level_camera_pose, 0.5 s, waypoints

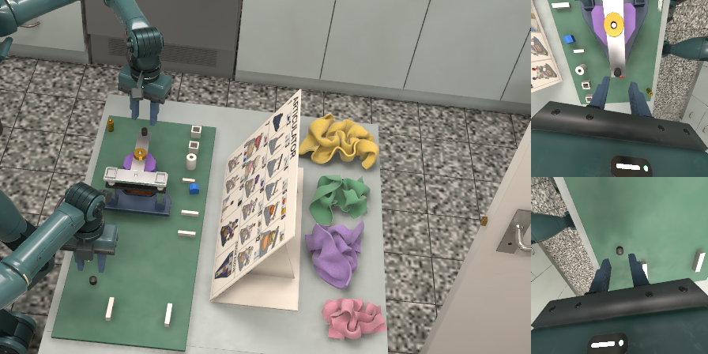R -219 1470 1022, 0 100 0, 100 0 -5, 32. L -142 1379 1380, -1 100 -7, -94 1 33, 35. Base. Camera 1543, 8 75 66, 99 -10 0
R445867505500600500600500495032 L465845595499600493406501533035 B500500500

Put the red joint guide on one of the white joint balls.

R445868506 L464847607496595468401501514035
